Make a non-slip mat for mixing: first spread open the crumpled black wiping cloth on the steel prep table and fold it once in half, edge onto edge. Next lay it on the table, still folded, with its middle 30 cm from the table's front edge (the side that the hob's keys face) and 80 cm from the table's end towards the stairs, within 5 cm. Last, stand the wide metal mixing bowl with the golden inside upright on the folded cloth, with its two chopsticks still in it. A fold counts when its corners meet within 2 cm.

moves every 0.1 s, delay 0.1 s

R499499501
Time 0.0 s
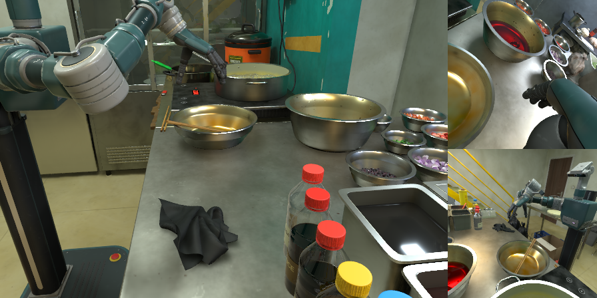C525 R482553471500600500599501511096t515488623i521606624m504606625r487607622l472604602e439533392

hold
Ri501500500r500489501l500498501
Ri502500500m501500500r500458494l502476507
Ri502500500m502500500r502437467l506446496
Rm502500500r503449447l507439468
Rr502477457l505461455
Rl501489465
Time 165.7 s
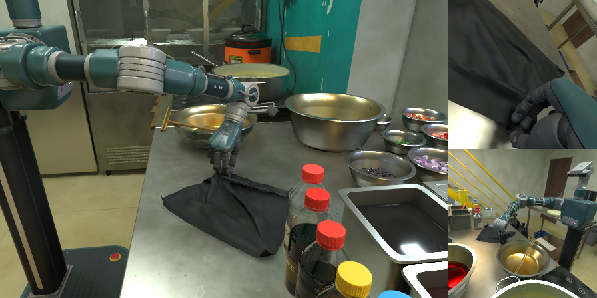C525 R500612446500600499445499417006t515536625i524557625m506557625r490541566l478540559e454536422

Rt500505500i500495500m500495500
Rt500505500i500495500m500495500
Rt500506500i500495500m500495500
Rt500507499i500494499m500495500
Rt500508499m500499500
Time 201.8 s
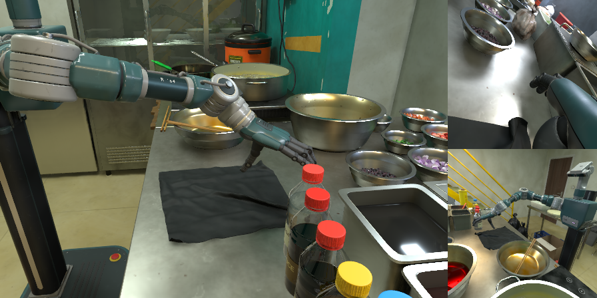C525 R528593412517598496596483477096t515468611i521625611m504625613r487626609l471621588e427527380

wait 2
Rt500501501i500499501
Rt500504504i501495505m500497503r500491504l500498502
Rt502510507i502488509m501492507r500455507l501482513
Rt501515509i502486509m502486510r501423483l505441514
Rt501515508i502486508m502485510r502430459l508423486
Rt501510505m501489506r499462454l507442457
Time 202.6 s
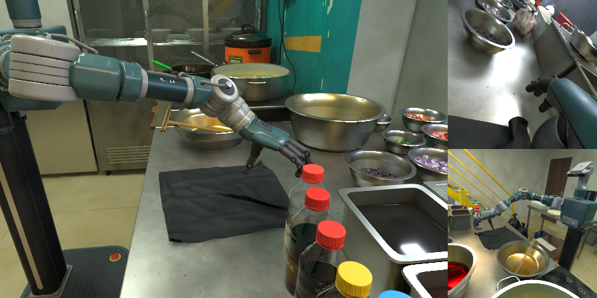C525 R528593413517598496596483477096t516480619i523612621m506615621r491561606l474580606e426527380

hold
Rt499502501r501499493l501497483
Rr501500498l501500498
R499500500500504500500t498502501i500498501m500498500r501500498l500500498
R500503500501511501500
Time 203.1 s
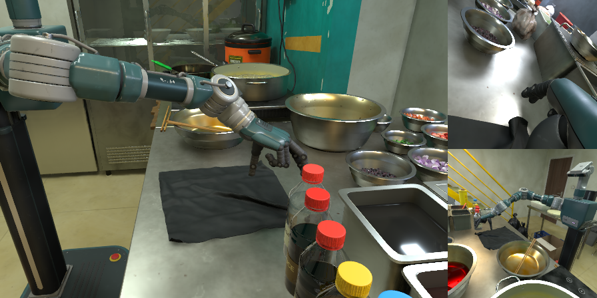C525 R528593413517598496596483477096t516488623i524606624m506607625r490540569l479538563e426527379

R501505500502517501500i500499500m500499500r500500498
R501506500502519502500t500501500i500499500m500498500
R501506499501519502500t500504501m500499500
R500506499501519502500t500508502i500499500m500496500r500500498l500500498e514500515
R500506499501519501500t500503501i500502499m500499500r500500499l501500500e515501516
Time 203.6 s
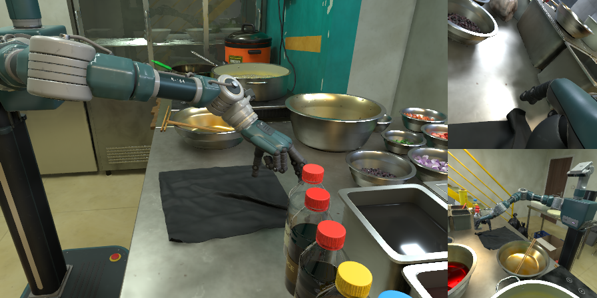C525 R529596412513599494586486452096t515491624i524600626m506604625r490540566l478539560e432528384

R500505499502519501500t500508502i500502500m500496501l501500499e514501516
R501506499502519502500t500499499i500505498m500497500r500500501l500500501
R501506498502519502500t500499499i500502499
R501505499501519502500t500498499i500498499m500497500
R500505499501519501500t500505501i500497501m500497500r500500499l500500499
